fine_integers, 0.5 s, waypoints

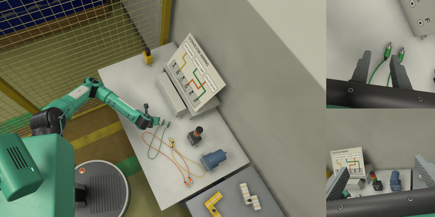R 466 -245 660, 81 56 -15, 55 -83 -10, 110. L 561 359 100, 40 35 -85, 89 -36 28, 32. Base. Camera 468 -140 1460, 10 38 -92, 99 -16 5
46555,-24522,65952,-20213,-5176,-16844,11000,56106,35905,10020,-24035,-17514,-8558,3235,0,0,0

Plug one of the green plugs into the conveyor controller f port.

46544,-24558,65949,-20201,-5173,-16841,11000,59196,33055,7214,-23528,-13629,-8587,3235,-5,-6,-2
